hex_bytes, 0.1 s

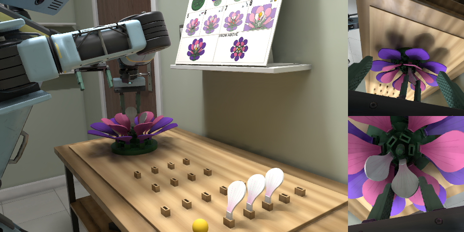R -170 210 1130, -2 100 6, -97 -1 -25, 43. L -316 125 1241, 25 90 -36, 80 2 60, 110. Base. Camera 351, -1 21 98, 100 4 0

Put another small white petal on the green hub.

8047FF83D80E80E7FFB24800800800800800800000800800800
